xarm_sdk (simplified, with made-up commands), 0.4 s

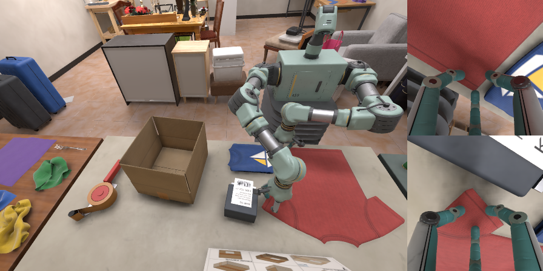R 608 -188 825, 0 0 -100, -98 22 0, 43, tips 0 -29 147, 25 15 147, -25 15 147. L 323 -118 826, 0 0 -100, 92 -39 0, 43, tips 0 29 146, 25 -15 147, -26 -15 147. Base. Camera 965 -385 1561, -69 -13 -71, -12 99 -7
right.set_servo_cartesian([608.3, -188.4, 824.8, 179.9, 0.2, -102.7])
right.set_gripper_position(257)
right.move_thumb(0.0, -29.3, 146.7)
right.move_index(25.5, 15.0, 146.6)
right.move_middle(-25.5, 15.1, 146.7)
left.set_servo_cartesian([322.7, -118.4, 826.4, -180.0, 0.0, 67.0])
left.set_gripper_position(256)
left.move_thumb(0.0, 29.3, 146.4)
left.move_index(25.5, -14.9, 146.7)
left.move_middle(-25.6, -14.6, 146.6)
base.move(0.0, 0.0, 0.0)

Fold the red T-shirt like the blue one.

right.set_servo_cartesian([608.0, -188.0, 817.8, 179.9, 0.1, -102.7])
right.set_gripper_position(260)
right.move_index(25.4, 15.0, 146.6)
right.move_middle(-25.8, 15.1, 146.8)
left.set_servo_cartesian([324.5, -117.4, 819.9, -179.9, 0.0, 67.0])
left.set_gripper_position(258)
left.move_thumb(0.0, 30.0, 147.3)
left.move_index(25.6, -15.1, 146.8)
left.move_middle(-25.6, -14.5, 146.7)
